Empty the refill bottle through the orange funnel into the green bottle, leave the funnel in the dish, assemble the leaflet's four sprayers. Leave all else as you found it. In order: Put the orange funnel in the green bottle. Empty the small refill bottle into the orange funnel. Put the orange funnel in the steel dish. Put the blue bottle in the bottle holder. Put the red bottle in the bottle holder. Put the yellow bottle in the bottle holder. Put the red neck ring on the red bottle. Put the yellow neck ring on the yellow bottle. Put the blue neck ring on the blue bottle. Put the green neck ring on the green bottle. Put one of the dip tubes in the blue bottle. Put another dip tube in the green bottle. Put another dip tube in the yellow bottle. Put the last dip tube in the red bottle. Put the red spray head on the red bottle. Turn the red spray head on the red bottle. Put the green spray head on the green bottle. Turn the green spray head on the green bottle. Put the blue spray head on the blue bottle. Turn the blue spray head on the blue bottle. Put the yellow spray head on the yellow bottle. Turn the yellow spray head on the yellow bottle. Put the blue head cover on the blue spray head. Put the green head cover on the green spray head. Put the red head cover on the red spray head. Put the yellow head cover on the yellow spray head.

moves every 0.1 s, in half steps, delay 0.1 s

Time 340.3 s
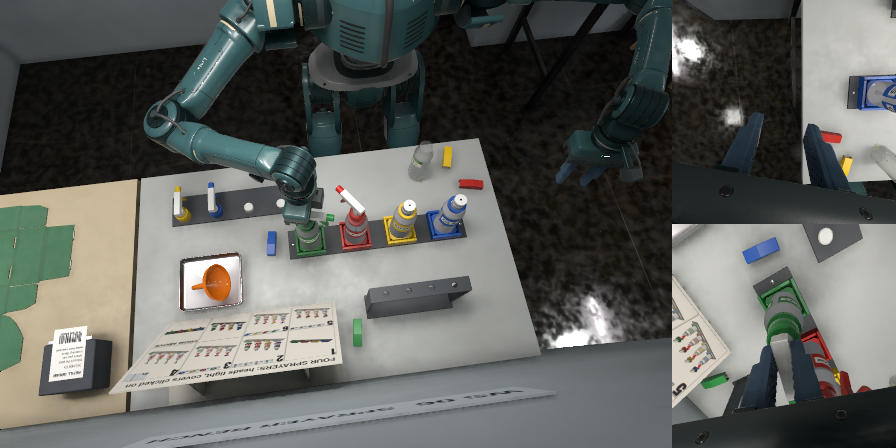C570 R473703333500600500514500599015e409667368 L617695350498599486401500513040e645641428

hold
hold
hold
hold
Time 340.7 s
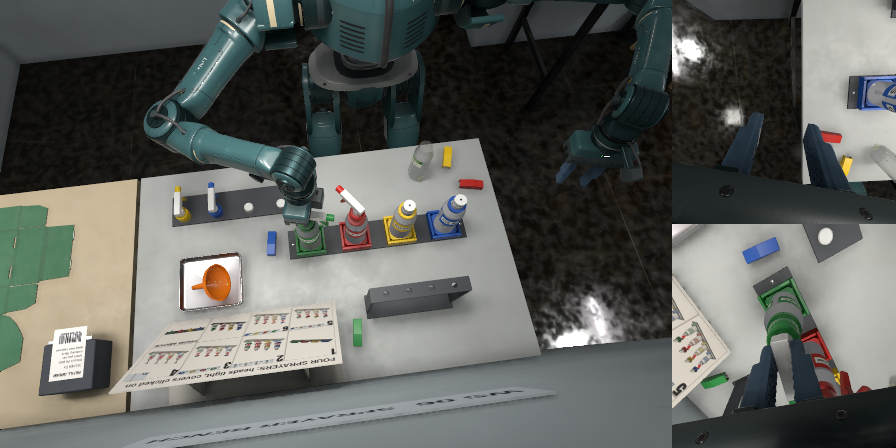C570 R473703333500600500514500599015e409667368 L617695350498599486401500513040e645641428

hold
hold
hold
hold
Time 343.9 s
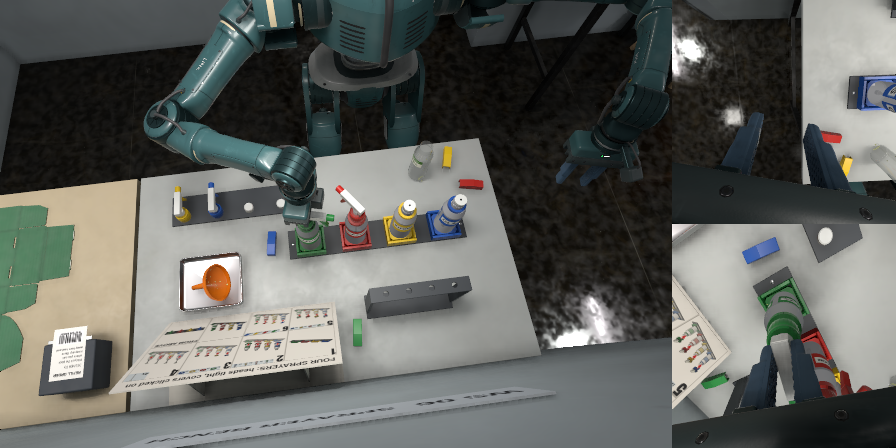C570 R473703333500600500514500599015e409667368 L617695350498599486401500513040e645641428

hold
R500500500500500500535
hold
hold
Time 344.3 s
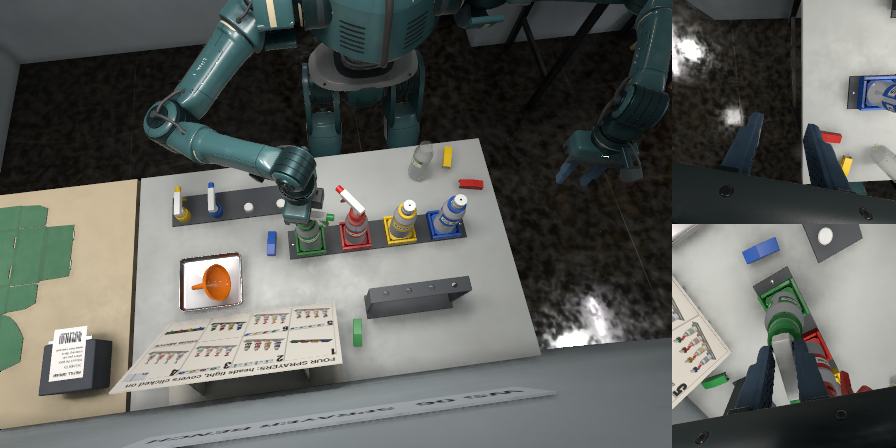C570 R473703333500600500514500599025e409667368 L617695350498599486401500513040e645641428

hold
hold
hold
R500498500
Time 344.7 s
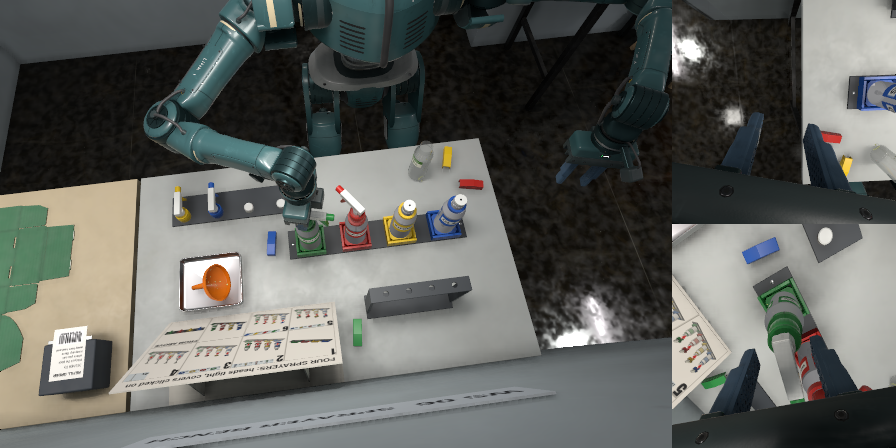C570 R473703333500600500514500599050e409667368 L617695350498599486401500513040e645641428

R498486500500498500500e496482498
R498472500e495466495
R500462500e495458493
R500464500500490500500e495454493
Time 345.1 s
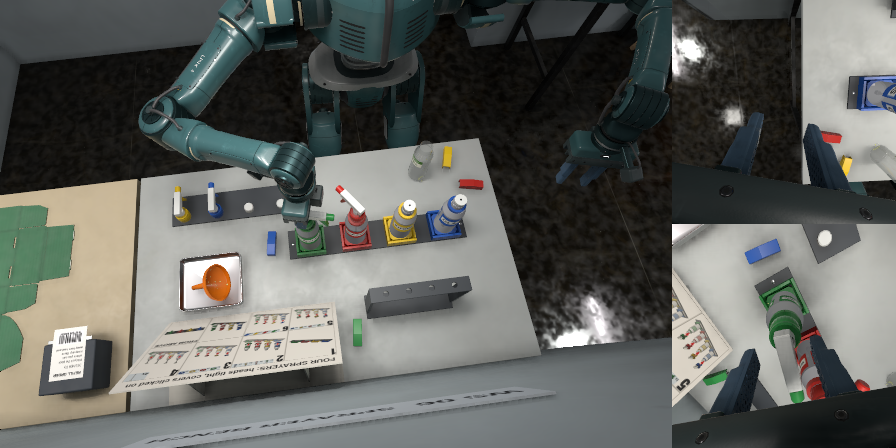C570 R473699333500600500513500599050e408664367 L617694350498599486401500513040e645641428

R500478498500454500500e493456495
R500492500500416500500
R500498500500398500500
R500498500500396500500
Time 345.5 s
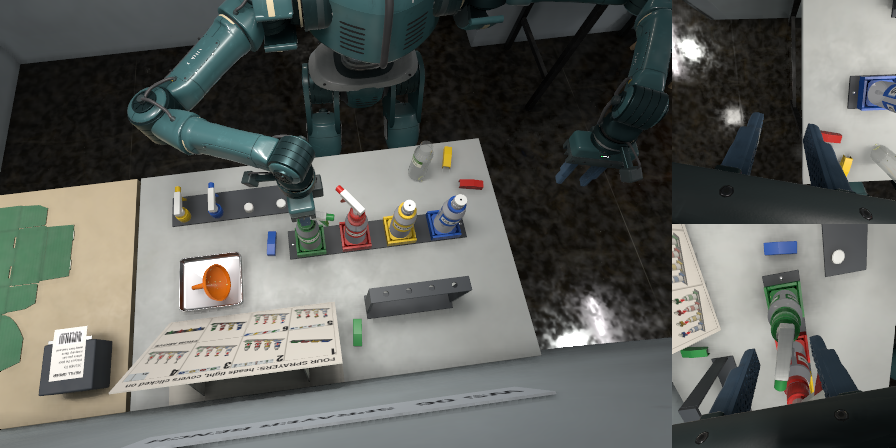C570 R473695333499600500472500596050e407656366 L617695350498599486401500513040e645642428

R500500500500396500500
R500502500500396500500
R500502500500394500500
R500500500502394500500
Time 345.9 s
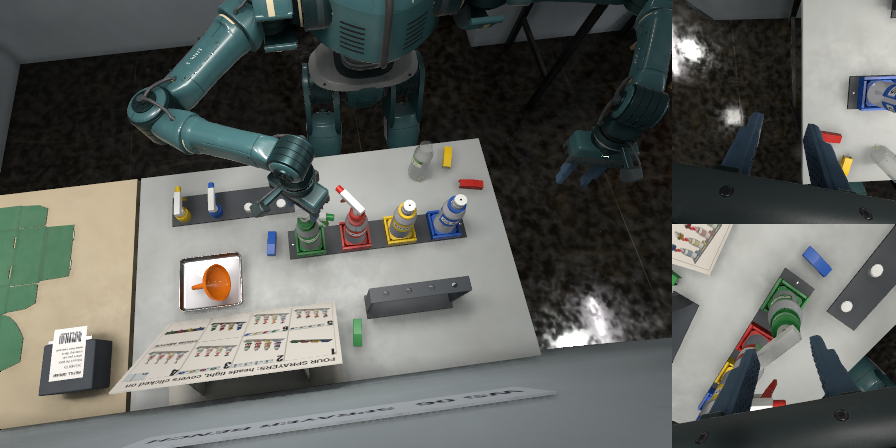C570 R473695333499600500414500550050e407656366 L617695350498599486401500513040e645642428

R500498500502396500500e498492500
R500500500500396500500
R500500500500396500500
R500500500500394500500
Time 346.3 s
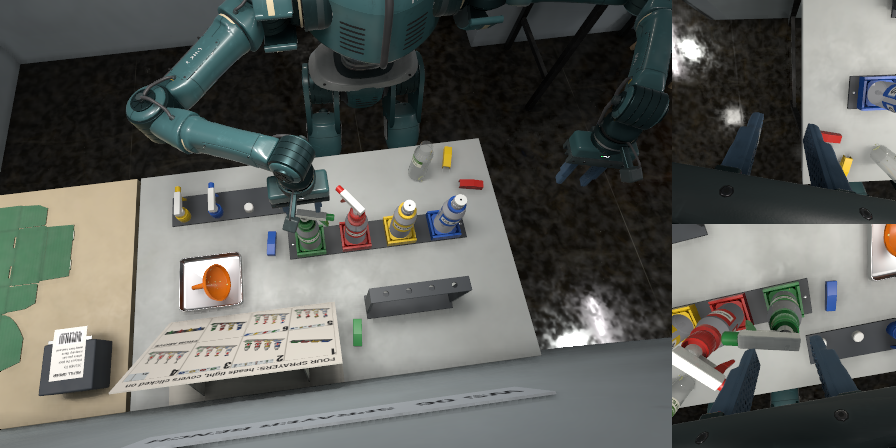C570 R473695334499600500403499476050e407655366 L617695350498599486401500513040e645642428

R500498500500394498500
R500500500500396500500
R500500500500396500500
R500500500502396500500
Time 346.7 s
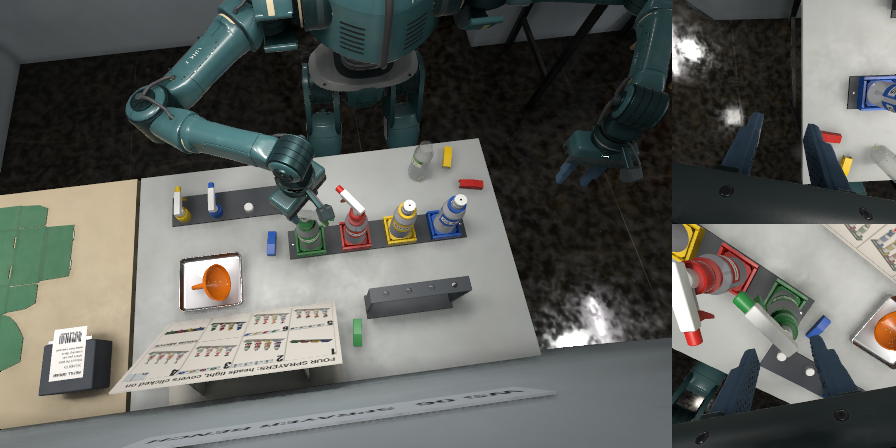C570 R473695334499600500447500415050e407655366 L617695350498599486401500513040e645642428

R500500500502396500500
R500502500500396500500e500492500
R500502500500394500500
R500500500500394500500
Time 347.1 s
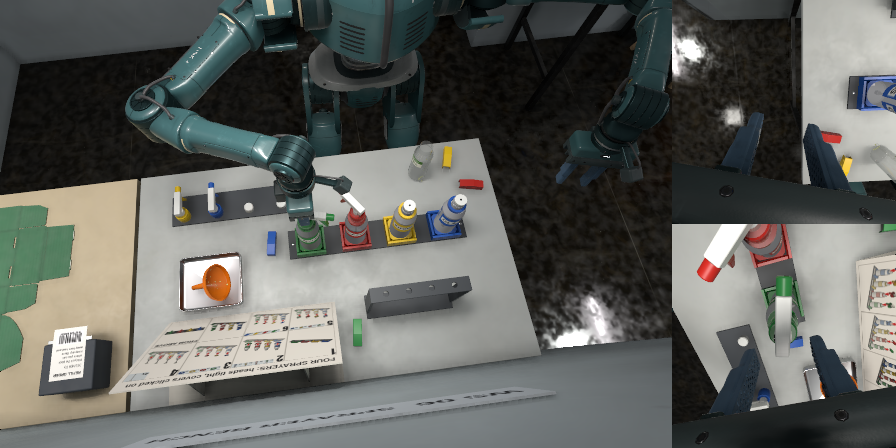C570 R473695334499600500521500402050e407654366 L617694350498599486401500513040e645642428

R500500500500396500500
R500500500502396500500
R500500500502396500500
R500500500500396500500
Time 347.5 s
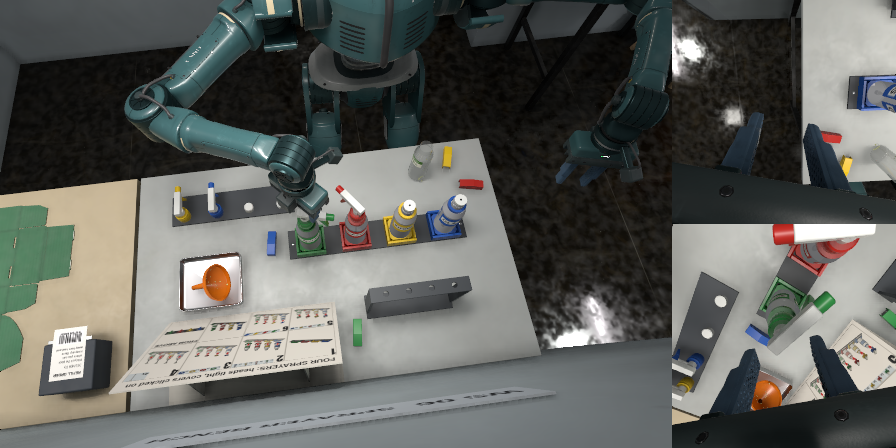C570 R473695334499600500583501444050e407654366 L617695350498599486401500513040e645642428

R500500500500394498500
R500500500502394500500
R500500500500396500500
R500500500500396500500
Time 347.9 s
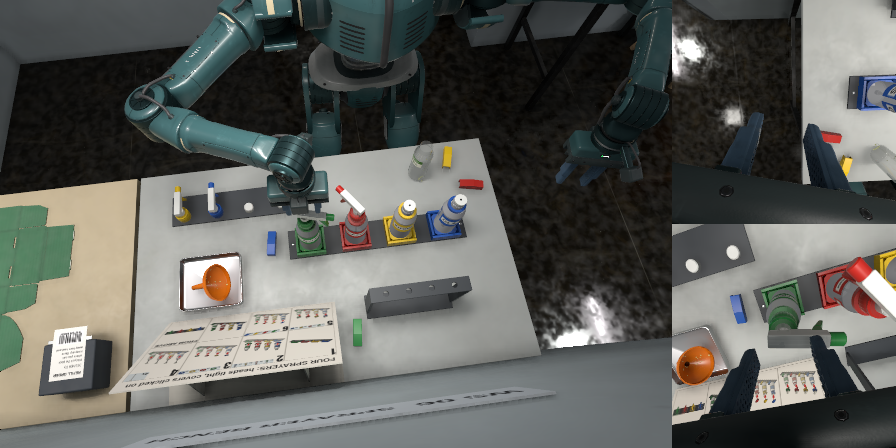C570 R473695334499600500598501518050e407654366 L617695350498599486401500513040e645642428

R500500500500396500500e500492500
R500500498500404500500
R500498498500442500500
hold
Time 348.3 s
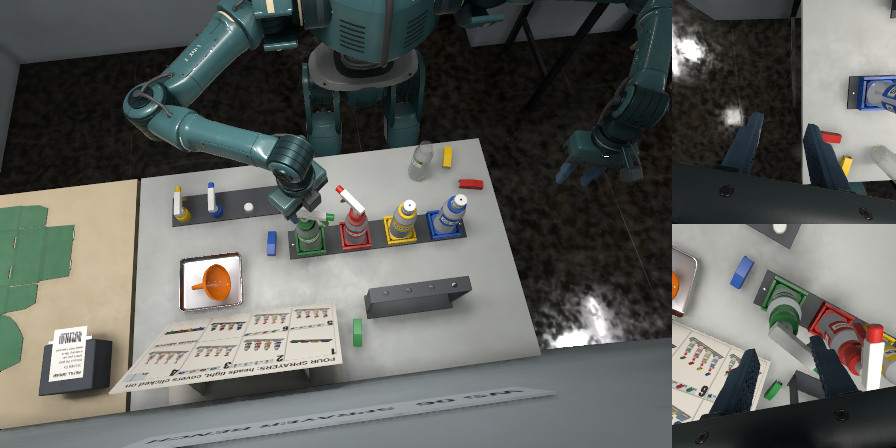C570 R473695333500600500564500577050e407653366 L617695350498599486401500513040e645641428

R500500500500498500500
hold
hold
hold
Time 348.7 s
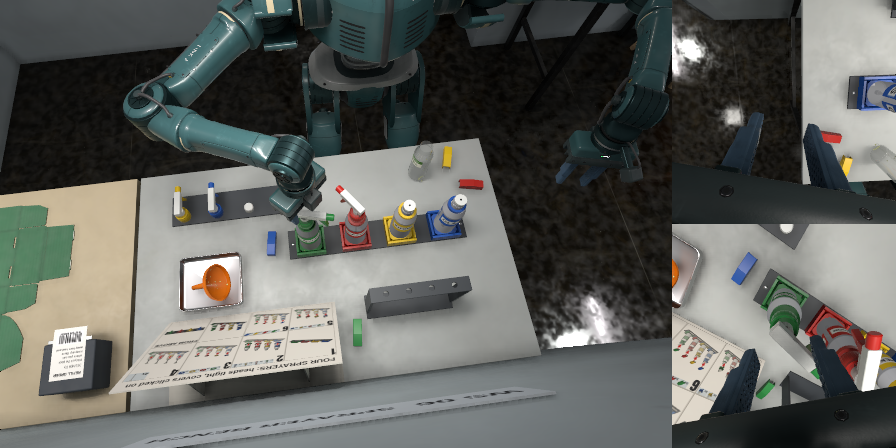C570 R473695333500600500561500579050e407653366 L617695350498599486401500513040e645641428

hold
hold
hold
hold
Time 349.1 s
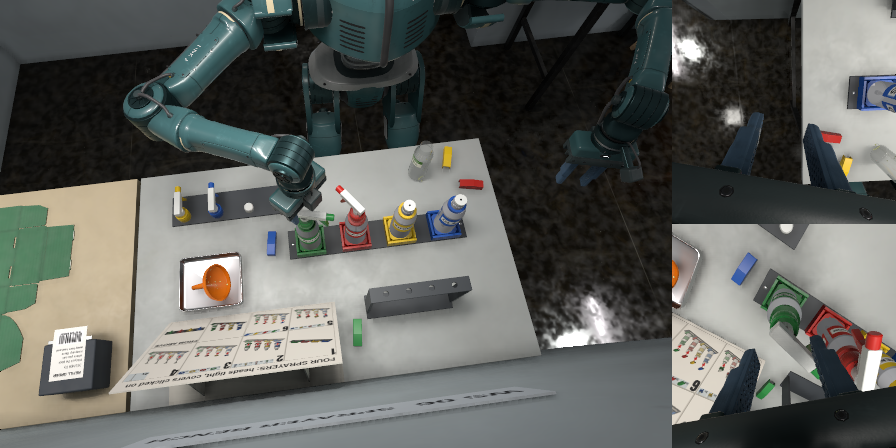C570 R473695333500600500561500579050e407653366 L617695350498599486401500513040e645641428

hold
hold
hold
hold
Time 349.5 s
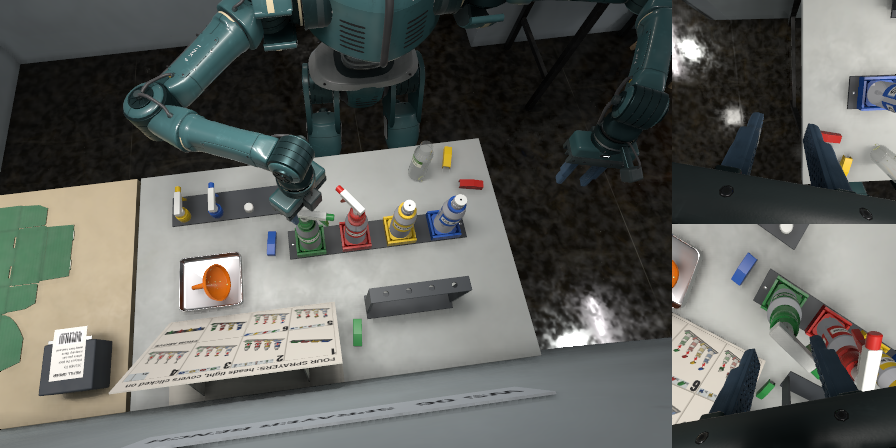C570 R473695333500600500561500579050e407653366 L617695350498599486401500513040e645641428

hold
hold
hold
hold
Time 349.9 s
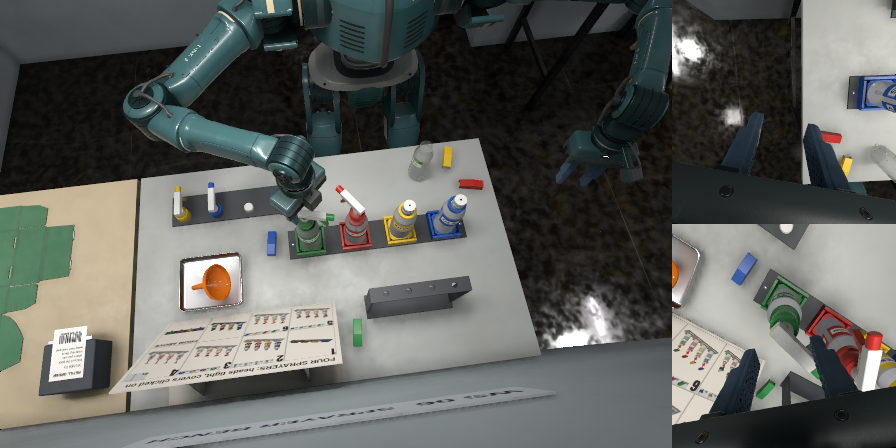C570 R473695333500600500561500579050e407653366 L617695350498599486401500513040e645641428

hold
hold
hold
hold
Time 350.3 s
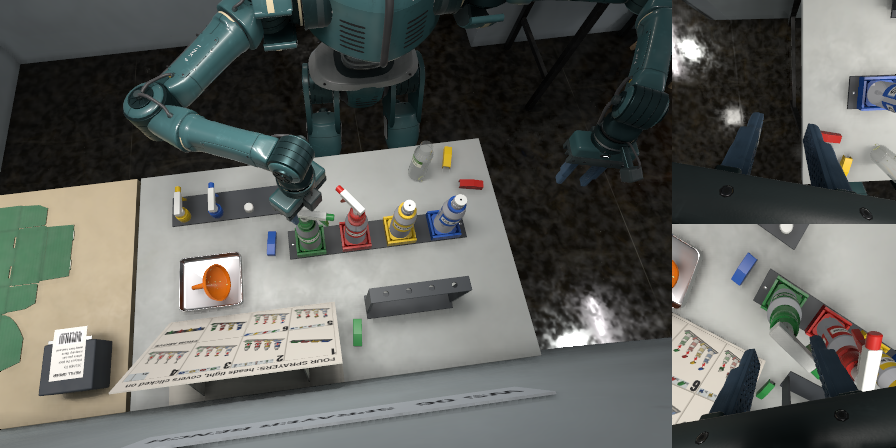C570 R473695333500600500561500579050e407653366 L617695350498599486401500513040e645641428

hold
hold
hold
hold
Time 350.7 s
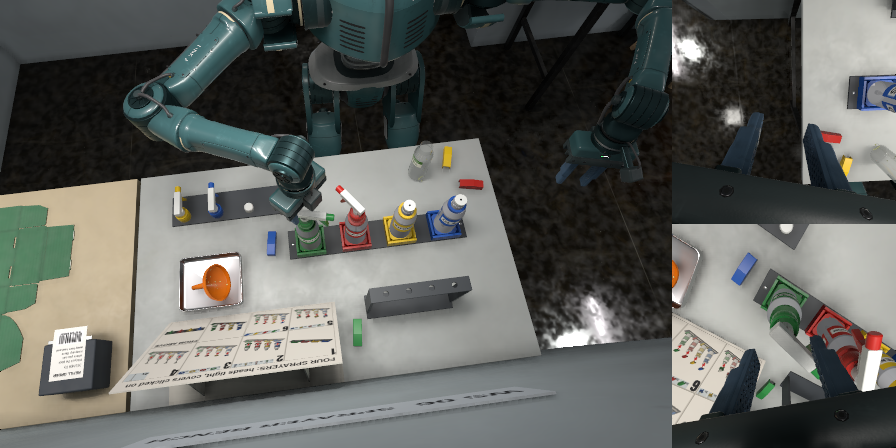C570 R473695333500600500561500579050e407653366 L617695350498599486401500513040e645641428

hold
hold
hold
hold
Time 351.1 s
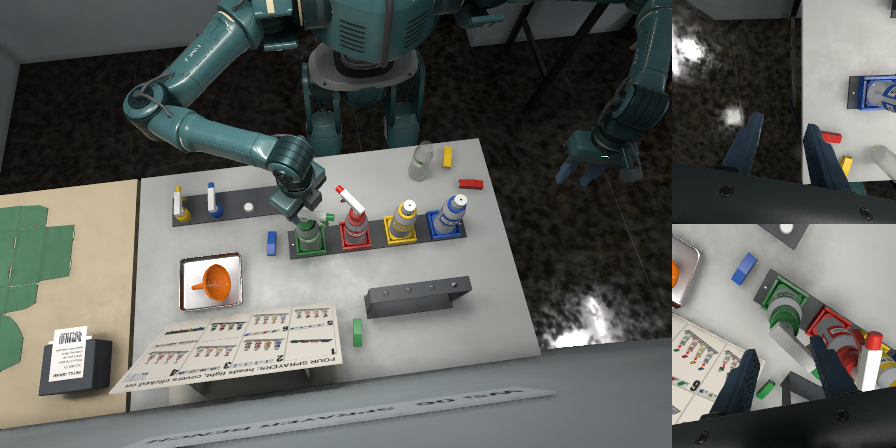C570 R473695333500600500561500579050e407653366 L617695350498599486401500513040e645641428

hold
hold
hold
hold
